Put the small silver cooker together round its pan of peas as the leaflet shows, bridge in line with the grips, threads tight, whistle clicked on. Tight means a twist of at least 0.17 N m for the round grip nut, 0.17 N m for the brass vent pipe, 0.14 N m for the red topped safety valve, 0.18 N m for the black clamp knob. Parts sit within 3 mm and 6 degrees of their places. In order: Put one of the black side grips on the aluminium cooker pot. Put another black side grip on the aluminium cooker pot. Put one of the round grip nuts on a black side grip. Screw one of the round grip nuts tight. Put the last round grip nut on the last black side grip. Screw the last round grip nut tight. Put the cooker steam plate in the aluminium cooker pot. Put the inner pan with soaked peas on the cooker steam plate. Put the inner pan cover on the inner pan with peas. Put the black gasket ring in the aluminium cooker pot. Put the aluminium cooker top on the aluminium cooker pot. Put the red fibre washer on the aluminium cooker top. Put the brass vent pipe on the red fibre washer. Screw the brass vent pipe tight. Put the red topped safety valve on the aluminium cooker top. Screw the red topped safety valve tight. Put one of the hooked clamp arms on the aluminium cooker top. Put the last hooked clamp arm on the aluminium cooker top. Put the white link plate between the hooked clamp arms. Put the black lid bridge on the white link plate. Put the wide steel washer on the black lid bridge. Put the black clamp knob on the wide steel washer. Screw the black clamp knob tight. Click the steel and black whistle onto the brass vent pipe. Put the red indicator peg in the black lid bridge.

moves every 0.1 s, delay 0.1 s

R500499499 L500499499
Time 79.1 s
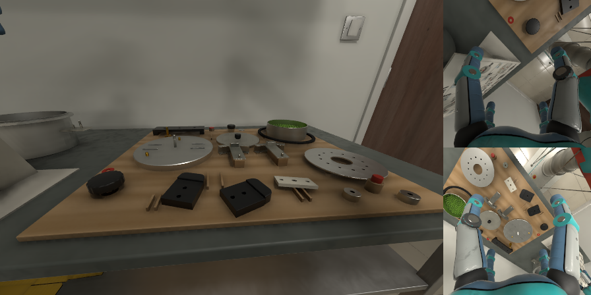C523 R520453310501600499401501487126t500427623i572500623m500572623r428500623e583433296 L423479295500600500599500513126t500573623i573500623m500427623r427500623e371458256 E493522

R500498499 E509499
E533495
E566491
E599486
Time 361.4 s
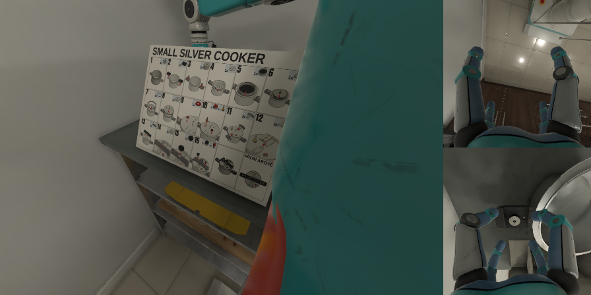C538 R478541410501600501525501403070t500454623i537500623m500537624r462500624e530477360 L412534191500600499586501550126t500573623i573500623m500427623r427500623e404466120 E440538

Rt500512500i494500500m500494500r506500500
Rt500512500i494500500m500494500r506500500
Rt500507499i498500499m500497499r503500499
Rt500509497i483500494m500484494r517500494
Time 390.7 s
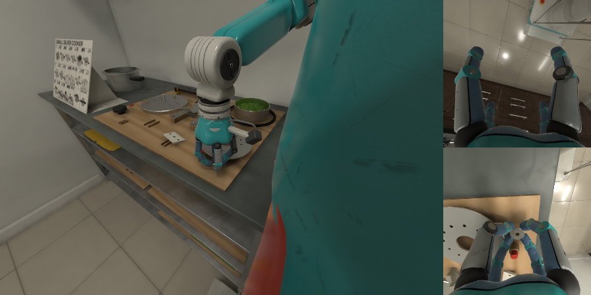C539 R496563315501600499401501485018t500485623i515500622m500516623r485500623e547484361 L416532190500600499586501551126t500573623i573500623m500427623r427500623e408465119 E440538

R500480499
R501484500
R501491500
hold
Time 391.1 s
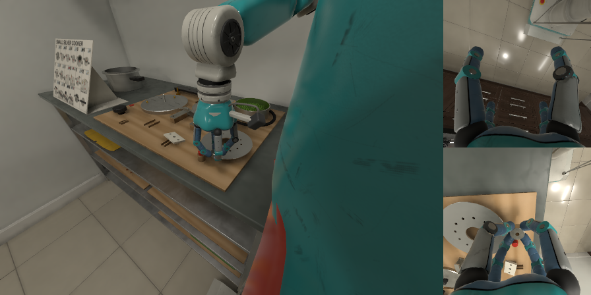C539 R497556316501600499401501485018t500485623i515500622m500516623r485500623e548479361 L416532190500600499586501551126t500573623i573500623m500427623r427500623e408465119 E440538

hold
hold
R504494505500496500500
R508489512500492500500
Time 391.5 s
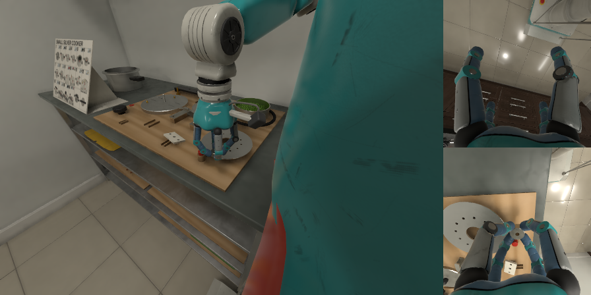C539 R497555315501600499401501484018t500485623i515500622m500516623r485500623e548479361 L416532190500600499586501551126t500573623i573500623m500427623r427500623e408465119 E440538

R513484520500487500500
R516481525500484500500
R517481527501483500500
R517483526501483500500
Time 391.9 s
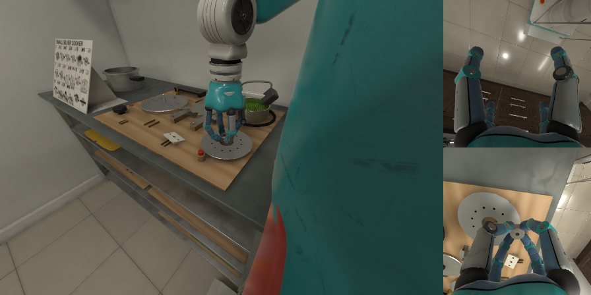C539 R502549325501600499407501464018t500485623i515500622m500516623r485500623e558469360 L416532190500600499586501551126t500573623i573500623m500427623r427500623e408465119 E440538

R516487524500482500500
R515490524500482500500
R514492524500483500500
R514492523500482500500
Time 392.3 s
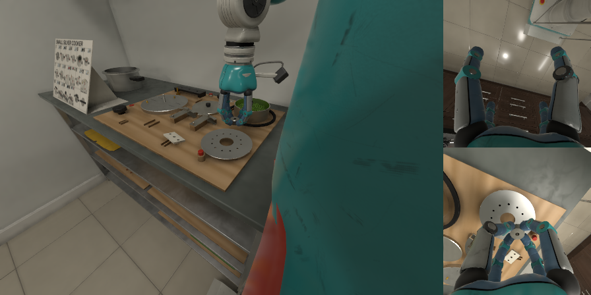C539 R509544336501600500419501441018t500485623i515500622m500516623r485500623e569458356 L416532190500600499586501551126t500573623i573500623m500427623r427500623e408465119 E440538

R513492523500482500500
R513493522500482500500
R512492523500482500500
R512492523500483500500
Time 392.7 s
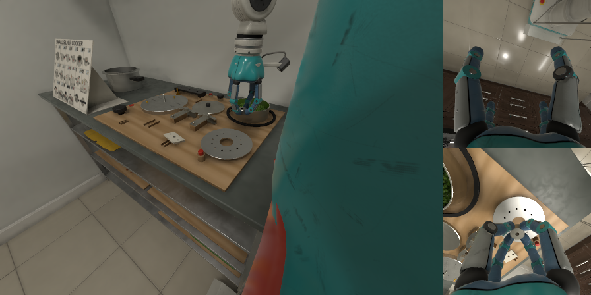C539 R514542345501600500438501422018t500485623i515500622m500516623r485500623e576451352 L416532190500600499586501551126t500573623i573500623m500427623r427500623e408465119 E440538

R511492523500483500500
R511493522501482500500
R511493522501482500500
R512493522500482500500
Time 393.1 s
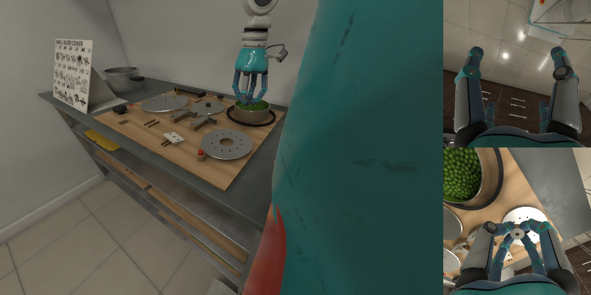C539 R519539355501600501460501408017t500485623i515500622m500516623r485500623e579446349 L416532190500600499586501551126t500573623i573500623m500427623r427500623e408465119 E440538

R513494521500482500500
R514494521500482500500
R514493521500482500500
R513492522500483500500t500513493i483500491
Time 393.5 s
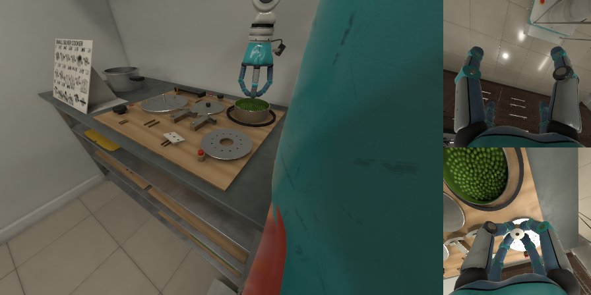C539 R525537365500600501486501401017t500485623i515500622m500516623r485500623e582444346 L416532190500600499586501551126t500573623i573500623m500427623r427500623e408465119 E440538

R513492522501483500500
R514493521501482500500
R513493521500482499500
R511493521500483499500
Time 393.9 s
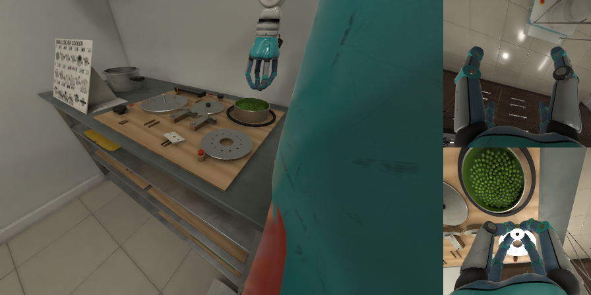C539 R531534376501600501515501401017t500485623i515500622m500516623r485500623e583442344 L416532190500600499586501551126t500573623i573500623m500427623r427500623e408465119 E440538

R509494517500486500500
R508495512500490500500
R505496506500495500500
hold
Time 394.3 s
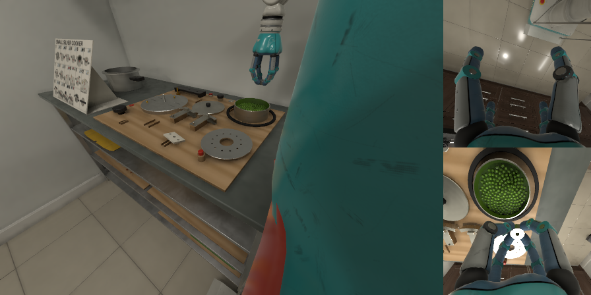C539 R534533381501600501530501405017t500485623i515500622m500516623r485500623e584442344 L416532190500600499586501551126t500573623i573500623m500427623r427500623e408465119 E440538

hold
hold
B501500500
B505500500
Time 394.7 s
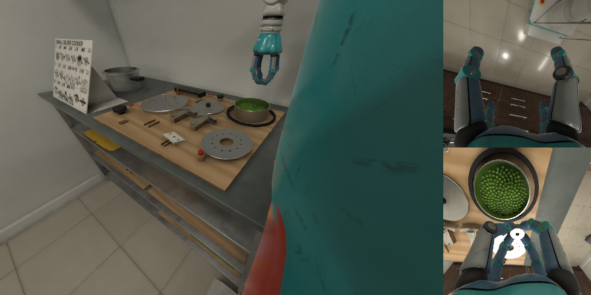C539 R534533381501600501530501405017t500485623i515500622m500516623r485500623e584442344 L416532190500600499586501551126t500573623i573500623m500427623r427500623e408465119 E440538

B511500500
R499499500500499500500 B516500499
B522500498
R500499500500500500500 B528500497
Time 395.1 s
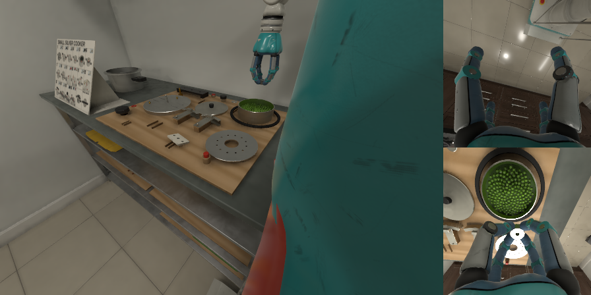C537 R532531385500600501529501404017t500485623i515500622m500516623r485500623e582440346 L410530196499600499587501549126t500573623i573500623m500427623r427500623e402463125 E440538

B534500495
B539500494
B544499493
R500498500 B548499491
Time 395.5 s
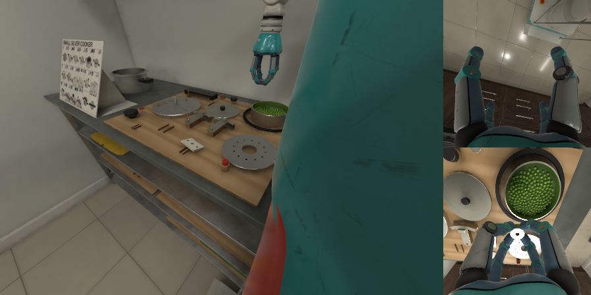C538 R536532384500600501529501404017t500485623i515500622m500516623r485500623e586441345 L413531195499600499587501549126t500573623i573500623m500427623r427500623e406464124 E440538

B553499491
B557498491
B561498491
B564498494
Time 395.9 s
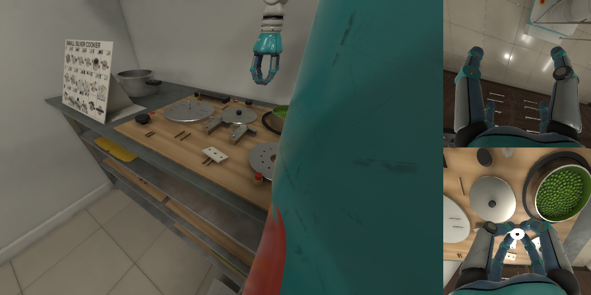C538 R533532384500600501530501404017t500485623i515500622m500516623r485500623e584441345 L411532195499600499587501550126t500573623i573500623m500427623r427500623e406464122 E440538

B567498495
B570497496
B571497497
B572497500
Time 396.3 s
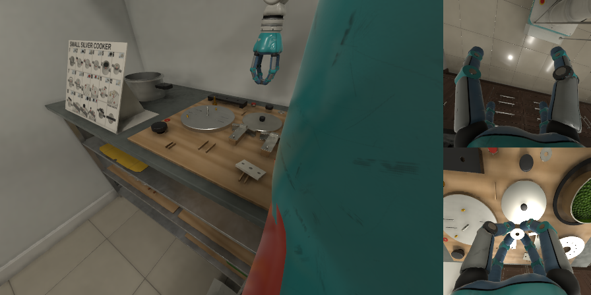C538 R533532383500600501529501404017t500485623i515500622m500516623r485500623e585441343 L412531194500600499587501550126t500573623i573500623m500427623r427500623e407464121 E440538

B574498502
B574498502
B574498501
B573498501
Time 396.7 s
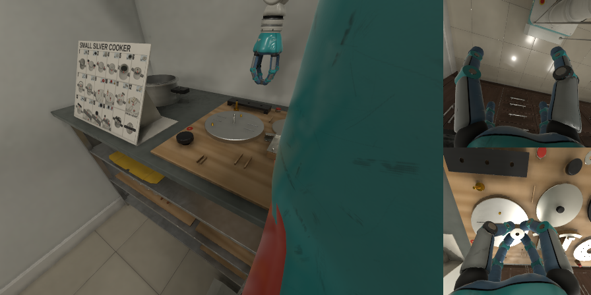C538 R529532384501600501530501405017t500485623i515500622m500516623r485500623e582441344 L409531194500600499587501550126t500573623i573500623m500427623r427500623e404464121 E440538

B572498502
B571498503
B569498504
B567499505
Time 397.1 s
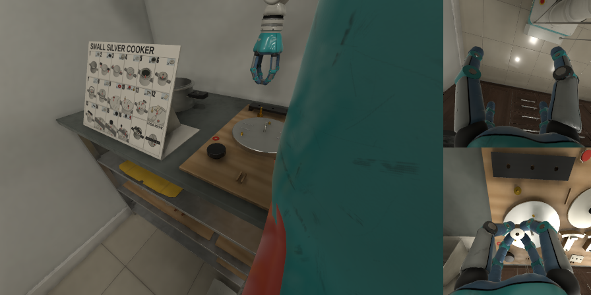C538 R533537384500600501529501404017t500485623i515500622m500516623r485500623e585446344 L411537195500600499587501550126t500573623i573500623m500427623r427500623e407469122 E440538

B564499506
B560499506
B556500506
B553500506
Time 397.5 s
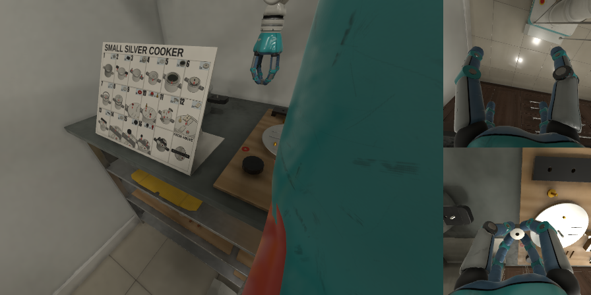C539 R531533383501600501530501405017t500485623i515500622m500516623r485500623e583442344 L410533194500600499587501550126t500573623i573500623m500427623r427500623e405466121 E440538

B549500505
B544500504
B539500505
B533500505
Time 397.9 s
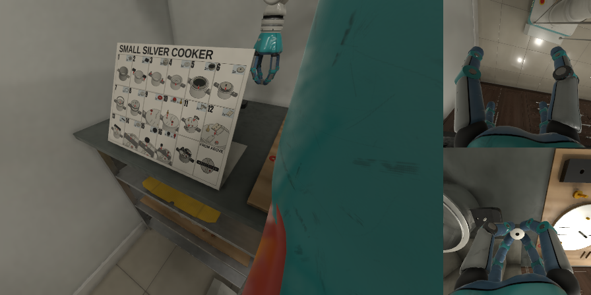C538 R533532384501600501529501404017t500485623i515500622m500516623r485500623e584441344 L411531195500600499587501549126t500573623i573500623m500427623r427500623e405464123 E440538

B528500505
B523500505
B517500505
B510500505
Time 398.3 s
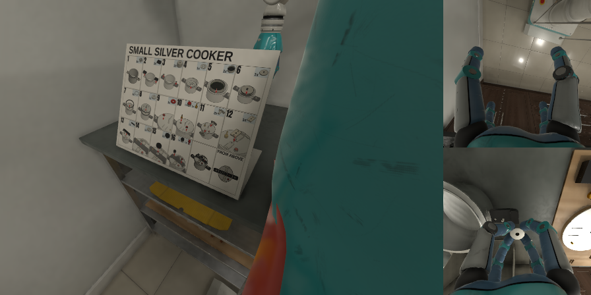C538 R534532381501600501529501404017t500485623i515500622m500516623r485500623e584441342 L413531192500600499587501550126t500573623i573500623m500427623r427500623e405464121 E440538

B505500505
hold
hold
hold
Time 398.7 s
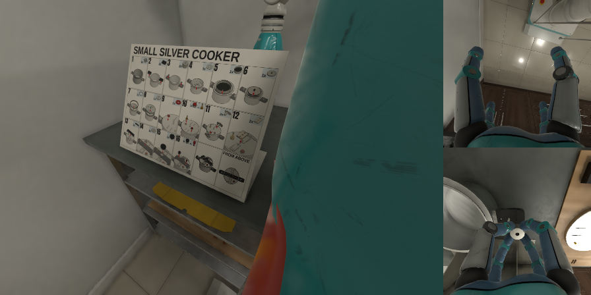C538 R535532382500600501530501405017t500485623i515500622m500516623r485500623e584442344 L414532192500600499587501550126t500573623i573500623m500427623r427500623e405465122 E440538

hold
R498501499
R496503498t500514492i484500492m500482490
R494505498500499500500
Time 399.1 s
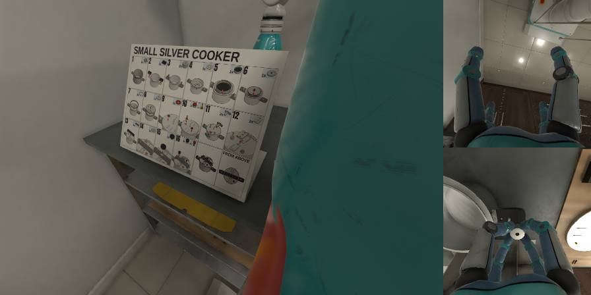C538 R534533382500600501530501404017t500486623i515500622m500516623r485500623e583442345 L414532193500600499587501550126t500573623i573500623m500427623r427500623e405465122 E440538

R493507497
R492509497
R491510498500499500500
R491511499
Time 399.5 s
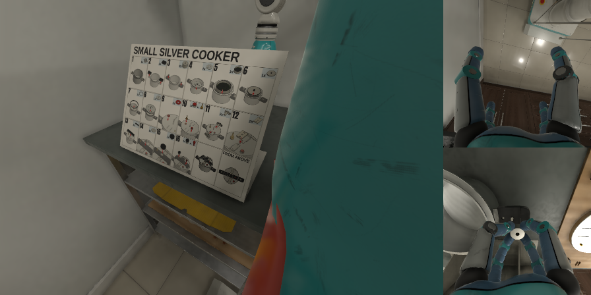C538 R531537381501600501531501405017t500486623i516500622m500516623r485500623e582444347 L414532193500600499587501550126t500573623i573500623m500427623r427500623e405465122 E440538

R492512499
R495513499
R499513500
R500510500
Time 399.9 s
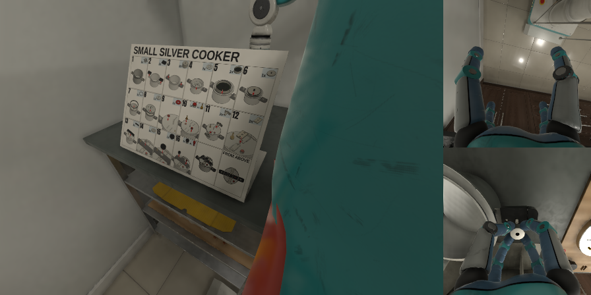C538 R528543380501600501531501405017t500486623i516500622m500516623r485500623e579448350 L414532193500600499587501550126t500573623i573500623m500427623r427500623e405465122 E440538

R500506500
R500502500
hold
hold
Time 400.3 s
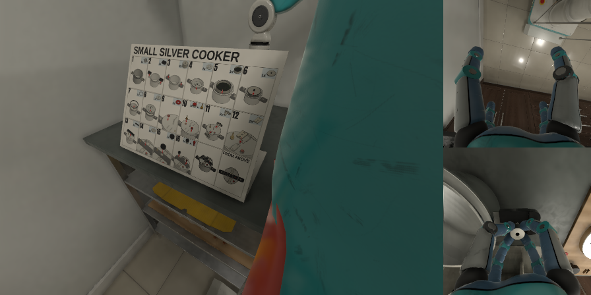C538 R528546381501600501531501405017t500486623i516500622m500516623r485500623e578450351 L414532193500600499587501550126t500573623i573500623m500427623r427500623e405465122 E440538

R500499500
R500500501
hold
R500498501
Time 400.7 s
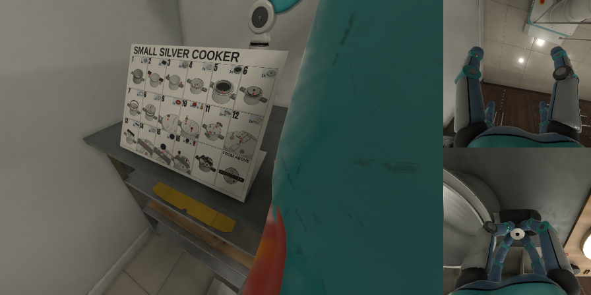C538 R528547381501600501531501405017t500486623i516500622m500516623r485500623e578450351 L414532193500600499587501550126t500573623i573500623m500427623r427500623e405465122 E440538

hold
hold
hold
hold
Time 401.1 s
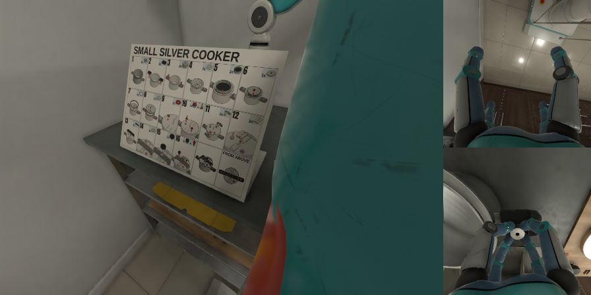C538 R527547381501600501531501405017t500486623i516500622m500516623r485500623e577450351 L414532193500600499587501550126t500573623i573500623m500427623r427500623e405465122 E440538

R500499500
R500500500
R501500500
R501500500
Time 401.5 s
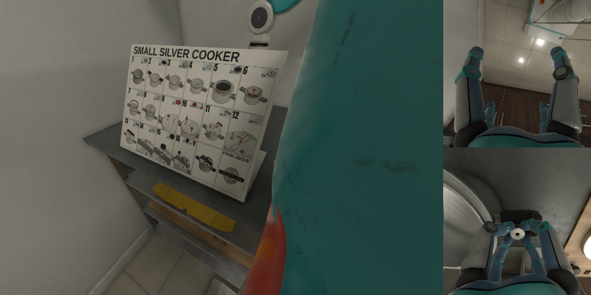C538 R527547381501600501531501405017t500486623i516500622m500516623r485500623e577451351 L414532193500600499587501550126t500573623i573500623m500427623r427500623e405465122 E440538

R501500500
R500500500
R501500500
R501500499
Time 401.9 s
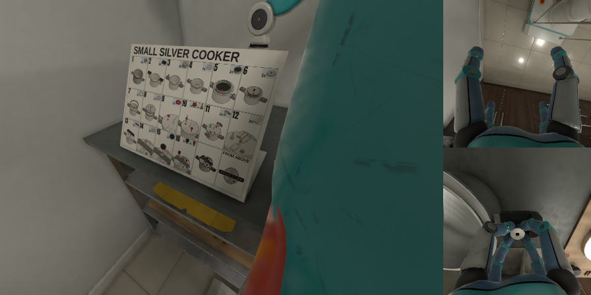C538 R527548382501600501531501405017t500486623i516500622m500516623r485500623e577451352 L414532193500600499587501550126t500573623i573500623m500427623r427500623e405465122 E440538

R501500499
R501501499
R501501499
R501498500
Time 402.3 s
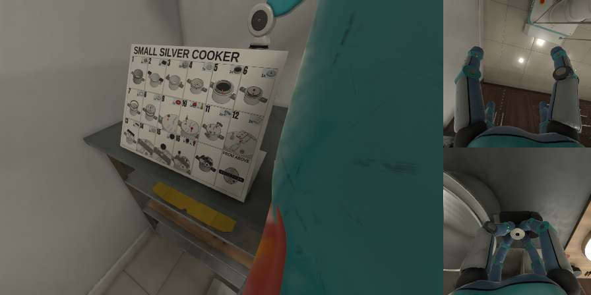C538 R528548382500600501531501405017t500486623i516500622m500516623r485500622e577451352 L414532193500600499587501550126t500573623i573500623m500427623r427500623e405465122 E440538

hold
R500499500
hold
hold
hold
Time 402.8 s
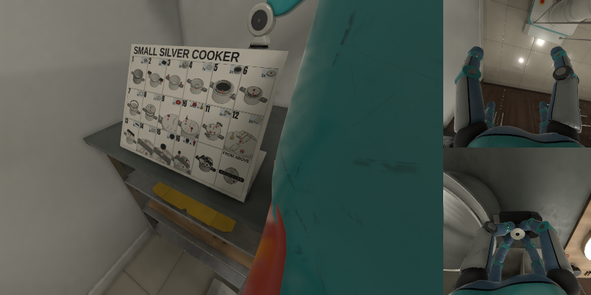C538 R528548382501600501531501405017t500486623i516500622m500516623r485500622e577451352 L414532193500600499587501550126t500573623i573500623m500427623r427500623e405465122 E440538

R500499499
R500498498
hold
R500499500
R500500501
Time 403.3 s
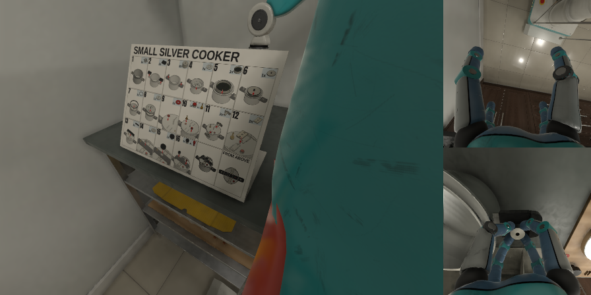C538 R527548381501600501531501405017t500486623i516500622m500516623r485500622e577451352 L414532193500600499587501550126t500573623i573500623m500427623r427500623e405465122 E440538

R501500500
R500499500t500513493m501481490
hold
hold
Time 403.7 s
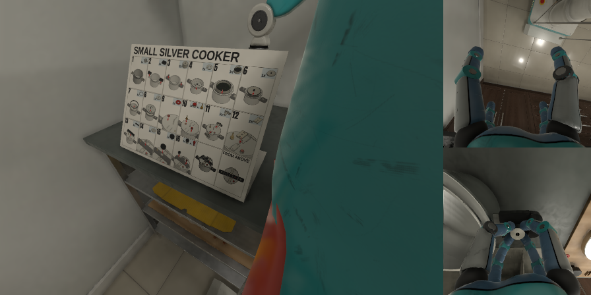C538 R527547382501600501532501405017t500486623i516500622m500516623r485500622e576450353 L414531192500600499586501550126t500573623i573500623m500427623r427500623e406463122 E440538

hold
Rm501481490
Rm501481490
R501499500500501500500m501481490
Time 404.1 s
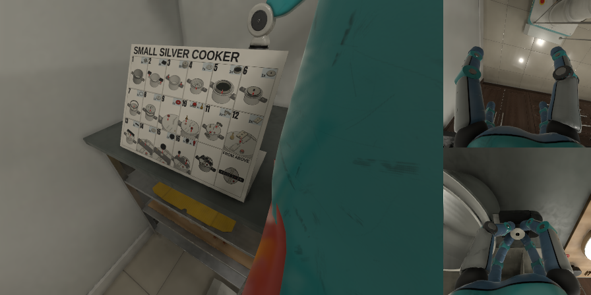C538 R527547382501600501532501405017t500486623i516500622m500516623r485500622e576450353 L414531192500600499586501550126t500573623i573500623m500427623r427500623e406463122 E440538

R501498500500505500500m501481490
R501498501500510500500m501481490
R501499501500514500500m501481490
R501499500500517500500m501481490
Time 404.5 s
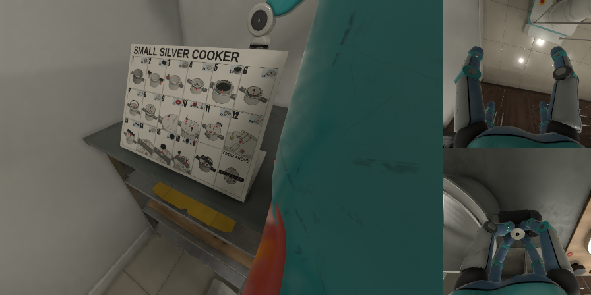C538 R528548381501600501524501403017t500486623i516500622m500516623r485500622e577451352 L414532193500600499587501550126t500573623i573500623m500427623r427500623e405465122 E440538

R501499500500518500500m501481490
R500500500500519500500m502481490
R500499500500519500500m502481490
R500499500500518500500m502481490
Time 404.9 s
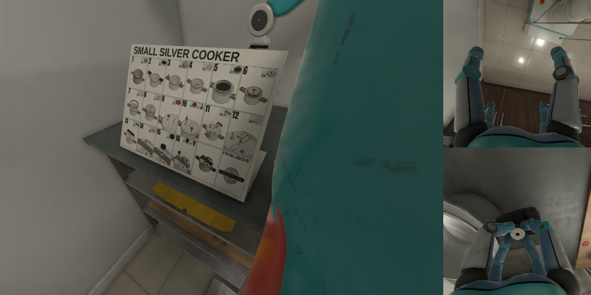C538 R528548381501600501497501400017t500486623i516500622m500516623r485500622e577451352 L414532193500600499587501550126t500573623i573500623m500427623r427500623e405465122 E440538

R500499500500518500500m502481490
R500499500500518500500m502481490
R500499500501518500500i483500491m502481490
R500499501501517500500m502481490
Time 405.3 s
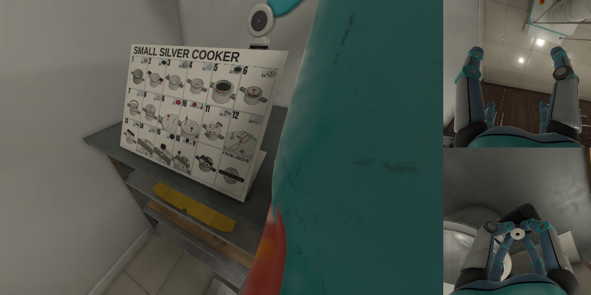C538 R527549381501600500467501406017t500486623i516500623m500516623r485500622e577451352 L414532192500600499587501550126t500573623i573500623m500427623r427500623e405465122 E440538

R500499501500510500500m502481490
Rm502481490
Rm502481490
R500499501500500500500m502481490 L500499500
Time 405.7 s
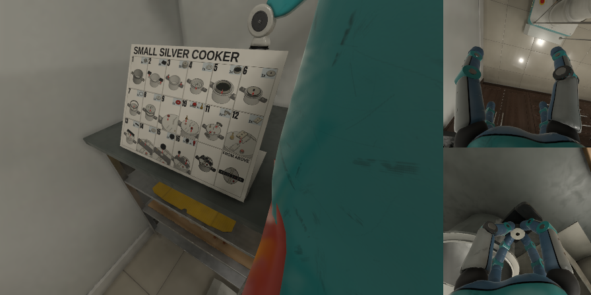C538 R527547382501600500456501410017t500486623i516500623m500516623r485500622e576450353 L414531192499600499586501550126t500573623i573500623m500427623r427500623e406463122 E440538

Rm502481490
Rm502481490
Ri483501491m502481490
Ri483501491m502481490
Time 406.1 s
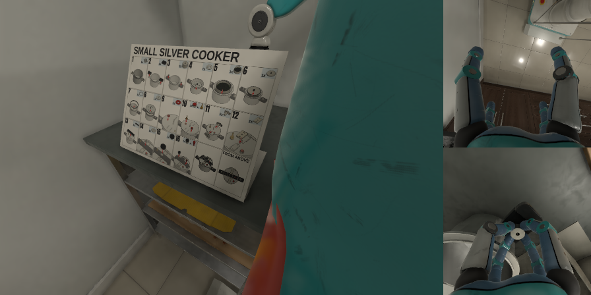C538 R527547382501600500455501411017t500486623i516500623m500516623r485500622e576450353 L414531192499600499586501551126t500573623i573500623m500427623r427500623e406464122 E440538

Ri483501491m502481490
Ri483501491m502481490
Ri483501491m502481490r517501490
Ri483501491m502481490r517501490
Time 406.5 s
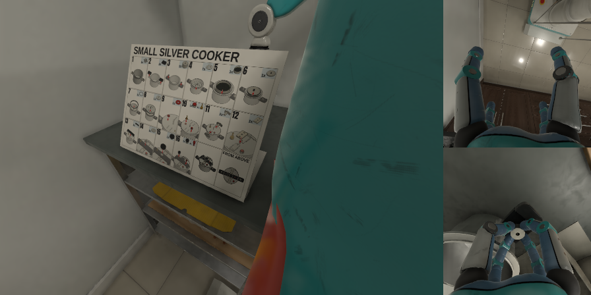C538 R527547382501600500455501411017t500486623i516500623m500516623r485500622e576450353 L414531192500600499586501550126t500573623i573500623m500427623r427500623e406464122 E440538

R500499500500500500500i483501491m502481490r517501490
R500499500500505500500i483501491m502481490r517501490
R500499500500510500500i483501491m502481490r517501490
R500499500500514500500i483501491m502481490r518501490
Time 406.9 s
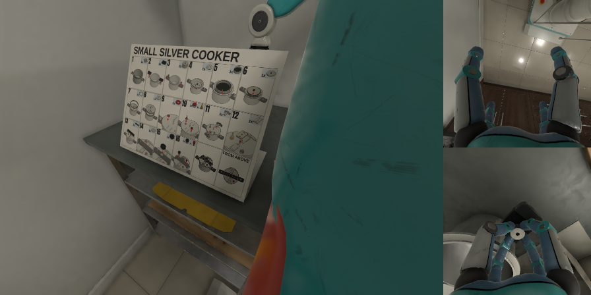C538 R527547382501600500450501413017t500486623i516500623m500516623r485500622e577450353 L414531192500600499586501550126t500573623i573500623m500427623r427500623e406464122 E440538

R500498500500517500500i483501491m503481490r518501490
R500499500500518500500i483501491m503481490r518501490
R500499500500518500500i483501491m503481490r518501490
R500499500500518500500i483501491m503481490r518501490
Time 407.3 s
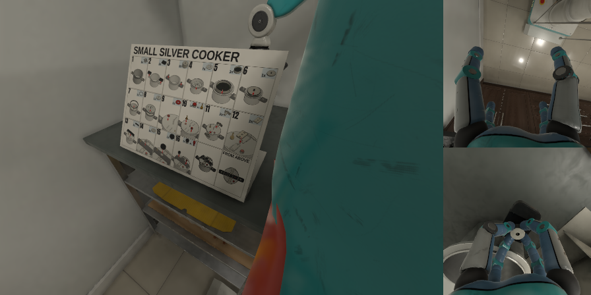C538 R527549381501600500432501426017t500486623i516500623m500516623r485500622e577451352 L413532193500600499587501550126t500573623i573500623m500427623r427500623e405465122 E440538

R500499500500518500500i483501491m503481490r517501490
R500499500500518500500i483501491m503481490r517501490
R500499500500518500500i483501491m503481490r517501490
R500499500500518500500i483501491m503481490r517501490
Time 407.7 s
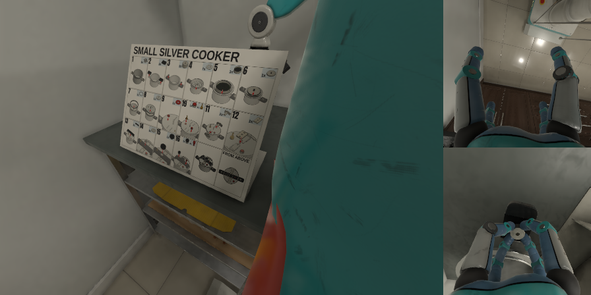C538 R526548382501600500415501447017t500486623i516500623m500516623r485500622e576450353 L414531192500600499586501550126t500573623i573500623m500427623r427500623e406464122 E440538

R500499500500517500500i483501491m503481490r518501491
R500499500500510500500i483501491m503481490r517501491
Ri482501491m503481490r517501491
R500500500i483501491m503481490r518501490
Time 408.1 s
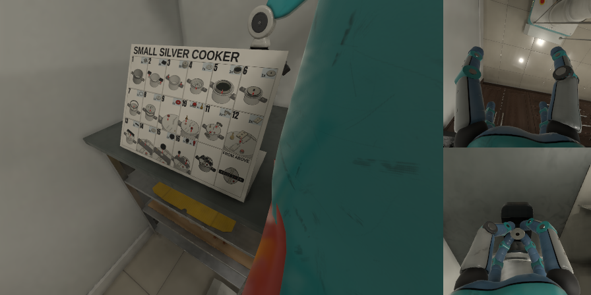C538 R526548382501600500405501468017t500486623i516500623m500516623r485500623e576450353 L414531192500600499586501550126t500573623i573500623m500427623r427500623e406464122 E440538

Rt501513493i482501491m503481490r518501490
Ri482501491m503481490r518501490
Ri482501491m503481490r517501490
R500499500i482501490m503481489r518501490
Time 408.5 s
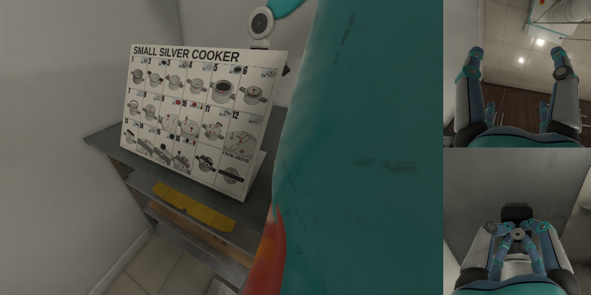C538 R526549382501600499405501468017t500486623i516500623m500516623r485500623e576451353 L414531192500600499586501550126t500573623i573500623m500427623r427500623e406464122 E440538

Ri482501490m503481489r517501490
Ri482501490m503481489r517501490
Ri482501491m503481490r517501491
Ri482501491m503481490r517501491
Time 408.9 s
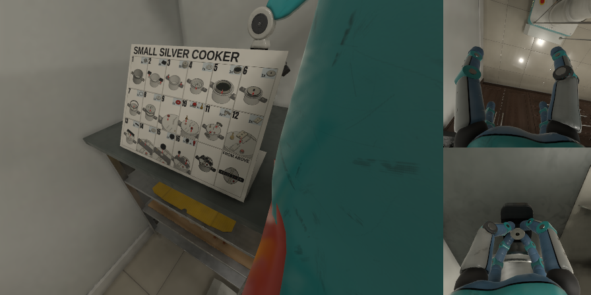C538 R526549382501600500405501468017t500486623i516500623m500516623r485500622e576451353 L414531192500600499586501550126t500573623i573500623m500427623r427500623e406464122 E440538

Ri482501491m503481490r517501491
Rt500509495i487501494m502486493r513501494
Rt500503498i496500498m501496498r504500498
Rt500499500i501500500m500501500r499500500
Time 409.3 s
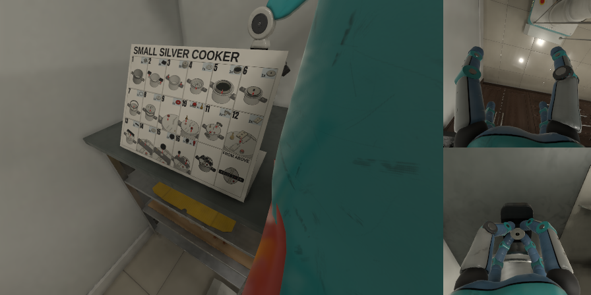C538 R526549382501600500405501468017t500486623i516500623m500516623r485500623e576451353 L414531192500600499586501550126t500573623i573500623m500427623r427500623e406464122 E440538

Rt500498500i502500500m500502500r498500500
Rt500497500i503500500m500503500r497500500
hold
hold
